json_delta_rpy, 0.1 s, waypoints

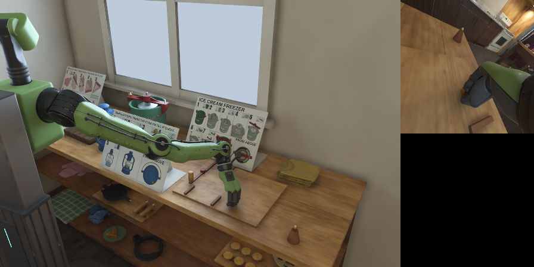R 363 -674 27, 0 0 -100, -74 -67 0, 9, tips 15 31 125, 22 55 126, 3 56 126, -12 54 122. Base. Camera -702 -1009 918, 81 37 -46, 40 -92 -2

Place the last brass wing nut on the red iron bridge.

{"arm": {"position": {"x": -0.1, "y": 0.0, "z": 0.0}, "rotation": {"roll": 0.1, "pitch": 0.6, "yaw": 0.6}, "grip": 0.00, "thumb": {"thumb_x": 1.9, "thumb_y": 18.4, "thumb_z": -6.5}, "index": {"index_x": -1.0, "index_y": -8.0, "index_z": -4.0}, "middle": {"middle_x": 1.0, "middle_y": -4.0, "middle_z": -3.0}, "ring": {"ring_x": 0.1, "ring_y": -3.7, "ring_z": -0.1}}}
